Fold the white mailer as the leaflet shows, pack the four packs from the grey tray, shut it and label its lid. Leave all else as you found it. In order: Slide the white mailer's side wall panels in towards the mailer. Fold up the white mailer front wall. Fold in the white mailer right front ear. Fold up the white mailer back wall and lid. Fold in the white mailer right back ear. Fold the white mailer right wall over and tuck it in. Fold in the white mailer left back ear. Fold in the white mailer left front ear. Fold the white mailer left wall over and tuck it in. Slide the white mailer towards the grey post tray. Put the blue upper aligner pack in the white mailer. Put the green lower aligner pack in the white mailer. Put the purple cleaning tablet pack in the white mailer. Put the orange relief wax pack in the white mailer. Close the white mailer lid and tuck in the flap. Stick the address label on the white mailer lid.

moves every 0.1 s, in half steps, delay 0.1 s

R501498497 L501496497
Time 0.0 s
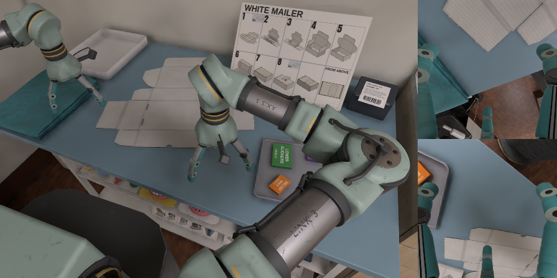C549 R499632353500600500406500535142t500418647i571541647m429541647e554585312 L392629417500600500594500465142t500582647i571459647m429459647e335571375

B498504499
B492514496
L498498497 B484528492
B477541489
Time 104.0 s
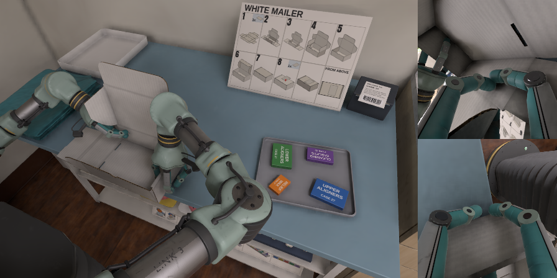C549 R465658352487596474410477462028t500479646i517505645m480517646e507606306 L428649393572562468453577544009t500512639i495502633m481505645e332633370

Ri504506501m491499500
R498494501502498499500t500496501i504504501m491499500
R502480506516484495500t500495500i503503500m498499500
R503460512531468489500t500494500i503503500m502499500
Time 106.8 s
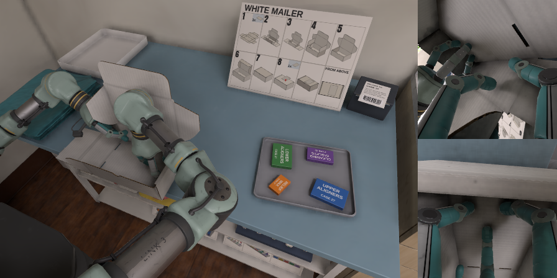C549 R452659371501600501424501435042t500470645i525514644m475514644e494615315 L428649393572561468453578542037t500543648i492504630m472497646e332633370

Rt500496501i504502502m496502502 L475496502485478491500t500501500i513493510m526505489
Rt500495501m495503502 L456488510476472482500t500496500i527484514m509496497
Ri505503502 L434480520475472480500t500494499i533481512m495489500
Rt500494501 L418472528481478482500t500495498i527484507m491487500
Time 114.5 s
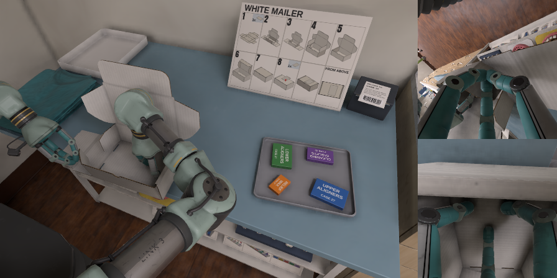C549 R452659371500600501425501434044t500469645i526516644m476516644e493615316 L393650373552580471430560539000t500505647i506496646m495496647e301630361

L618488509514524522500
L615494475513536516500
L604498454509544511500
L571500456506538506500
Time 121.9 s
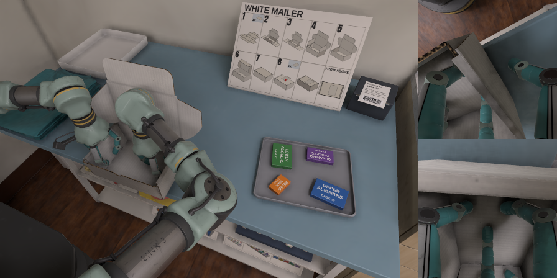C549 R453660372501600501425501434044t500468645i526515644m476515644e493615316 L412655379500600500407500537047t500542647i522485647m480485648e342602383

Lm506507498
hold
Lm506507499
hold
Lm507508498
Lm508509498
hold
Lm509509498
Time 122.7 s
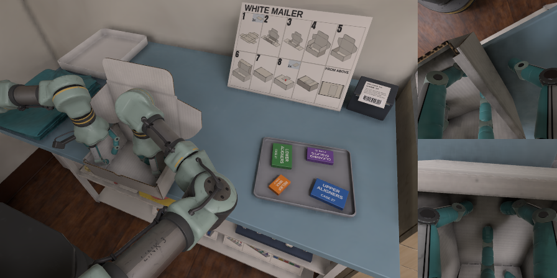C549 R453660372501600501425501434044t500468645i526515644m476515644e493615316 L413655379500600500407500537044t500542647i522486647m483486650e342601383

Lm509510497
Lm510511497
Lm510511497
Lm511512497
Lt500497499i497503499m509511494
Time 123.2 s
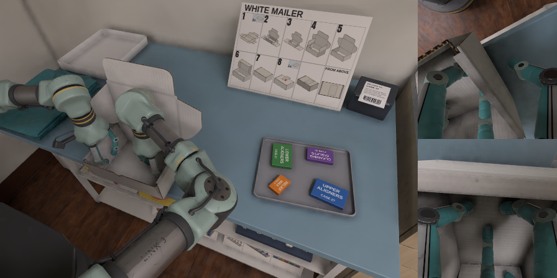C549 R453660372501600502425501434044t500468645i526515644m476515644e493615316 L413654379501600501407500537042t500542647i522486647m487486651e342601383

Lt500489498i488508495m517516488
Lt500480494i478514488m527522478
Lt500475491i472517481m532525470
Lt500483493i479514484m525522475
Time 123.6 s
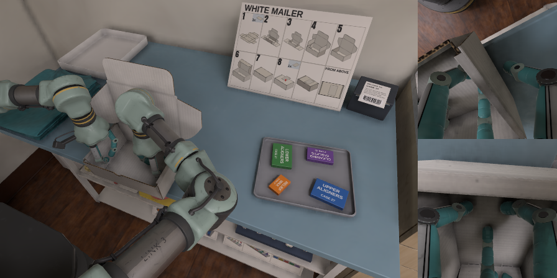C549 R453660372501600502425501434044t500468645i526515644m476515644e493615316 L413655379501600500407500537021t500531644i513491643m497491645e343601383

Lt500488496i478512486m526520477
hold
Lt500490496i478508487m526516478
L495498503t500488495i476509485m527517476
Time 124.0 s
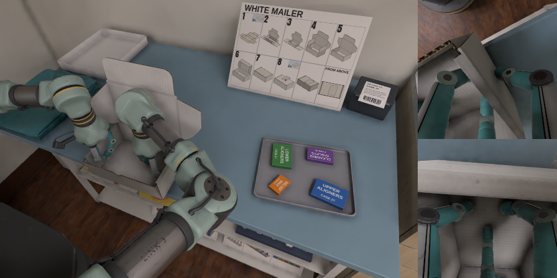C549 R453659372500600502425501434044t500468645i526515644m475515644e493615316 L413655379500600500407500537004t500519641i510499641m501499643e342601383

L493498504m528517475
L493496507t500487495i475510484
L491496508t500487494i474510483
Lt500486493i473511482m528518473
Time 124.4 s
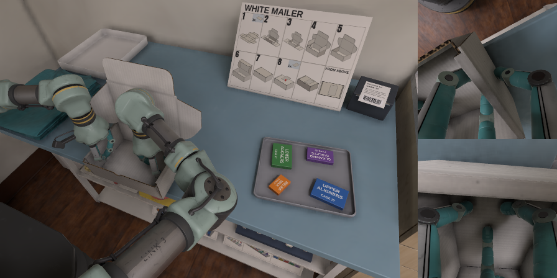C549 R453659372500600502425501434044t500468645i525515644m475515644e493615316 L412654379500600500407500537005t500519642i511498643m501499645e342601383

hold
Lt500486493
Li473512481
hold
Li472512480
Lt500485492
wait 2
R503526493 Lt500493497i485507492m516510488
L493500504503500501500t500501500i499500500m501500500
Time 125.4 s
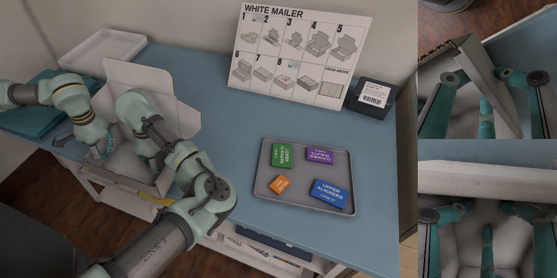C549 R453659372500600502425501434044t500468645i525516644m475515644e493615316 L412654380500600500407500537004t500518643i510498644m501498646e342601383

R503528493 L492502505511502498500i499500500m500501500
L493504507522506493500i499501499
L498506511528506489500t500499500
L501506516533504485500t500497500m501504498
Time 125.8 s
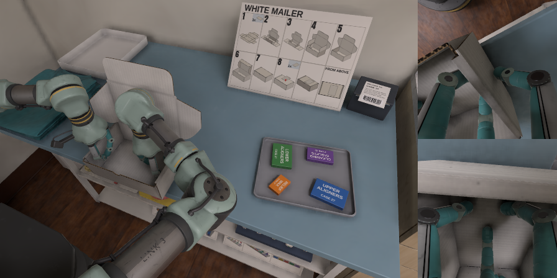C549 R453660372500600502425501434044t500468645i525516644m475515644e493615316 L412654380501600504407500537009t500519643i512495645m500495647e341601383

L504506521536502486500t500495500i497505498m501505498
L506506524536500486500t500494500i496506498m501506498e484494501
L508504526536500486500t500495499i495507497m501507498e487492502
R502528492 L510504529535500484500t500495498i494507496
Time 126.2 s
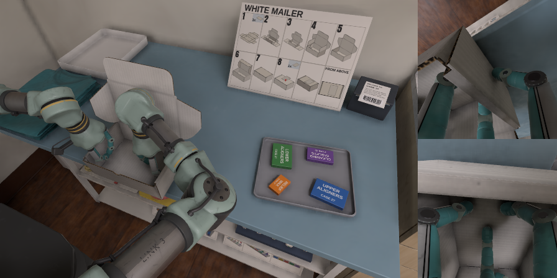C549 R453660372500600502425501434045t500468645i525516644m474515644e493615316 L412655383509597521408500539008t500516643i513494646m500494647e338602383

L511504531537500483500t500494498i494508496m501508498
L512504533535500484500t500503502i496501499e499478503
L511504524527500490500t500498500i491502497m506510494e503472505
L511504517t500493497i486505493m512512490e509470506
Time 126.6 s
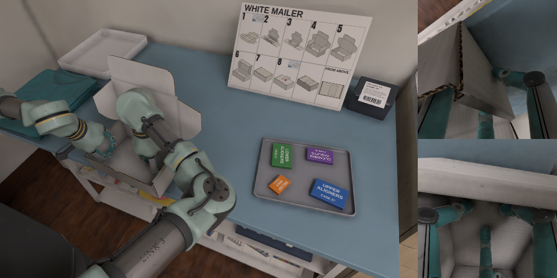C549 R452660372500600502424501435046t500467645i524516644m472512644e493615316 L414656388517590540408500539008t500517645i513495646m501495647e337599383

L509502506508500497500t500490495i484507491m513513489
L510502501t500490495i484507491m514513488
hold
Lt500490496m513512489
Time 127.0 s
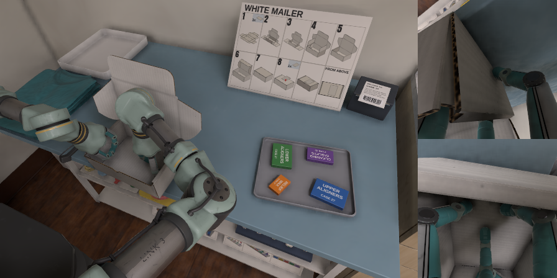C549 R452660372500600502424502435046t500467645i524516644m472512644e493615316 L415656389518588545408500539007t500517645i513497645m502497645e338597384

Li484505492
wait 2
L507504503502500499500t500490496i485504493m512511490e501494502
L506510501503500498500t500491496i486503493m512510491e504486502
L506514501505500497500m511510491e507480503
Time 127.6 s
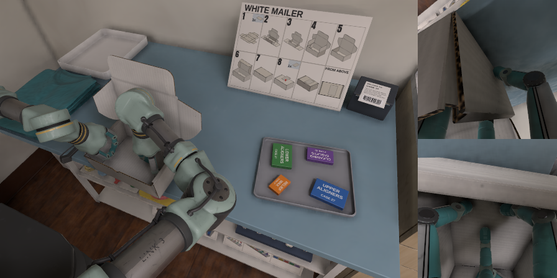C549 R452660372500600502424502435046t500467645i524516644m472512644e493615316 L415656389518587545408500539006t500518645i513497645m502498645e339597384

L506518501507502496500i487503494m511510492e511476502
L504520499t500492497e511476502
L503518498505502497500m511509492e514470503
L503516498503500498500e516476502
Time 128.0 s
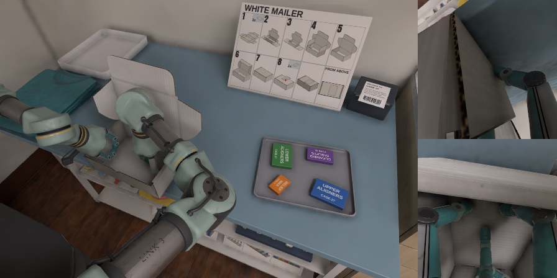C549 R452660372500600502424502435046t500467645i524516644m472512644e493615316 L415658389520586548408500539006t500518645i512498645m501498646e340593384

L503516498503500498500i488502495e513484501
Lm511509492e510492501
hold
L502516499
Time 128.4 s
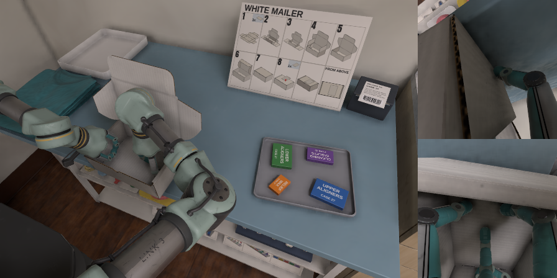C549 R452660372500600502424502435046t500467645i524516644m472512644e493615316 L416658389521585549408500539006t500518646i512498645m501498646e341588385

hold
hold
L503516498506502498500t500492497i489501496m510508492e514492500
L503518498508502497500t500494497i491501496m509507493e522478500
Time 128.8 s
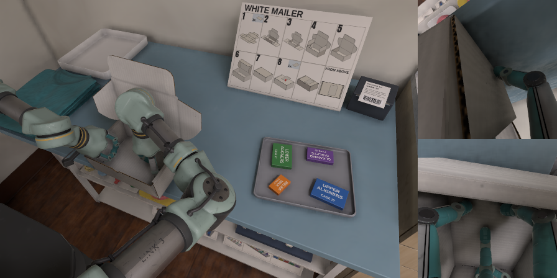C549 R452660372500600502424502435046t500467645i524516644m472512644e493615316 L416658389521585548408500539006t500518646i512498645m501498646e341587385

L503516498511504498500t500494498i492500497m508507494e524472501
L503516501t500494498m507506495e519482500
Lt500495498i493499498
hold
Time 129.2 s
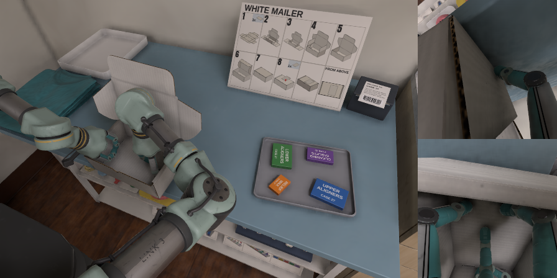C549 R452660372500600502424502435046t500467645i524516644m472512644e493615316 L416658389521584549409499541006t500519646i512498645m501499646e344582385

Lm506505496
hold
Li494499498
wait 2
L504512502503500498500
L505508504498500501500e502516499
L507504503495500503500e498518501
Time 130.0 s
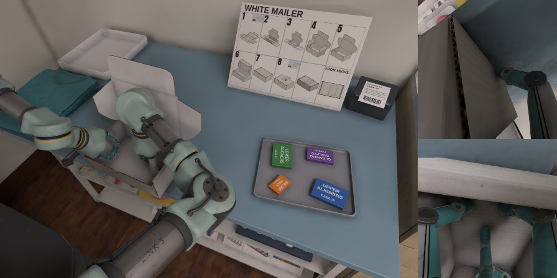C549 R452660372500600502424502435046t500467645i524516644m472512644e493615316 L416658389521585549409499541006t500520646i512498645m501498646e344581385

L508500504492500505500e497518502
L509498506484500508500
L509498506476500511500
L509498506471500514500
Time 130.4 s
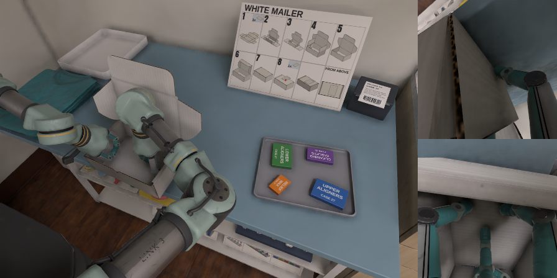C549 R452660372500600502424502435046t500467645i524516644m472512644e493615316 L416658389517588544409498541006t500520646i512498645m501498646e344582385

L508498504469500515500
L507498503476500511500
hold
hold
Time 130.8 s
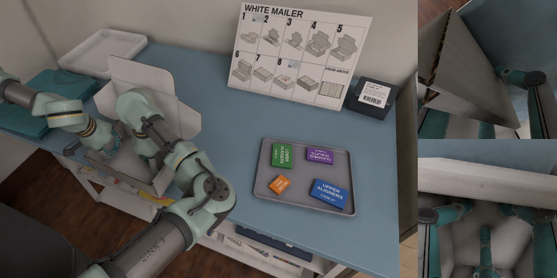C549 R453660372500600502424502435046t500467645i524516644m472512644e493615316 L416658390511594531409497541007t500520646i512497645m501498646e344582385

hold
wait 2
L500496500t500496499i495499499m503504497
L496492501t500498500i500497500m494499499
L496490501t500501500i505494501m484493500
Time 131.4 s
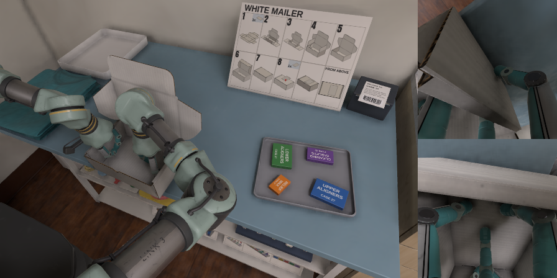C549 R453660372500600502424502435046t500467645i524516644m472512644e493615316 L416658390510595529409497541007t500520646i513497645m501498646e344582385

Lt500502500i506493501m482492500
Lm483493501
hold
Lm497499500
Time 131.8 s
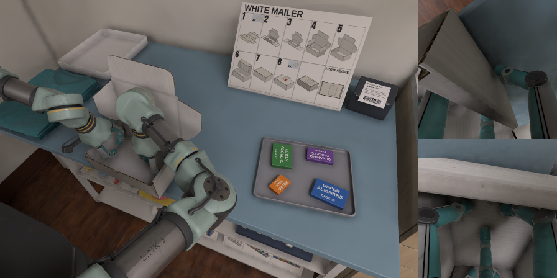C549 R453660372500600502424501435046t500467645i524516644m472512644e493615316 L415657390510595529409498541024t500521646i517490646m484490646e343581385

Lm501500500
hold
hold
L496474491489502505500t500508500i507496500m494497500
L492446484479504509500t500505500i504497500m496498500
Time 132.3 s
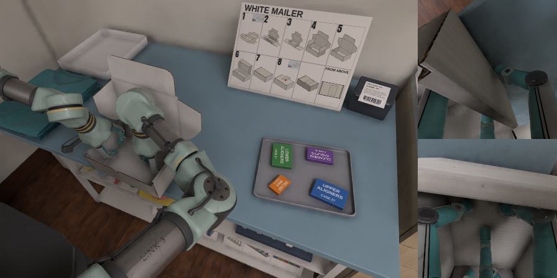C549 R453660372500600502424501435046t500467645i524516644m472512644e493615316 L415657390510595528409497541030t500523646i520489647m480488646e343581385

L487416477470504513500t500506500i506496500m494497500
L484402472466506513500
L481396467466504513500
L476404468466506513500t500501500
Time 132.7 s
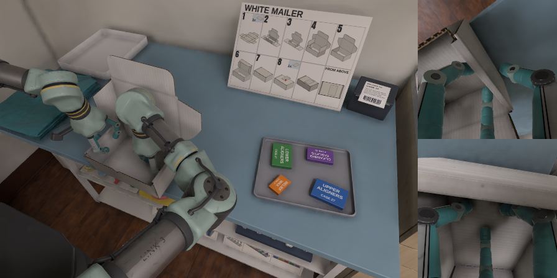C549 R453660372500600502424501435046t500467645i524516644m472512644e493615316 L413646386505599514410498543042t500529646i525485647m475486646e342575384

L473436477473504510500
L469474489479504509500
L476508497
L486524500
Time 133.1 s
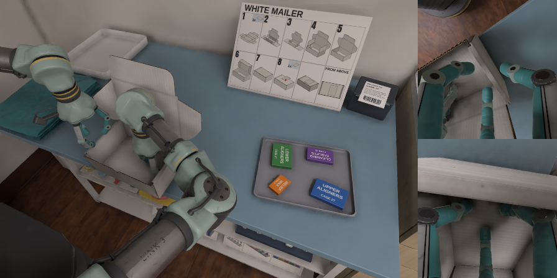C549 R453660372500600502424502435046t500467645i524516644m472512644e493615316 L408637383500600500411500546043t500529646i526485647m474485646e339568384

L494532499
L499532498
L501524497
hold
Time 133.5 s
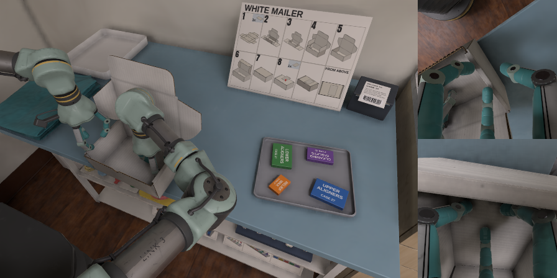C549 R452660372500600502424502435046t500467645i524516644m472512644e493615316 L408640383500600499411500546042t500529646i526486646m475487645e338571384

Lm499498502
L497520499
Li500498502
Lm499497503
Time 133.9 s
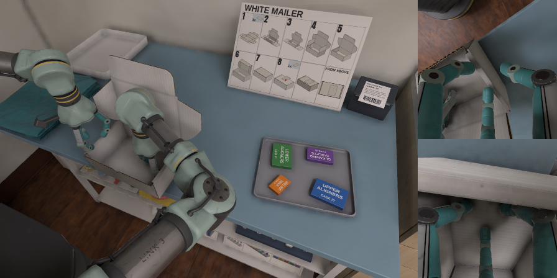C549 R452660372500600502424502435046t500467645i524516644m472512644e493615316 L408640382500600499411501546042t500529646i526486645m475487645e338571384

Lm499496503
Li500498502
R502520492 L499518498498498501500t500501500i500497502m498495503
R501482490 L501510494492498491500
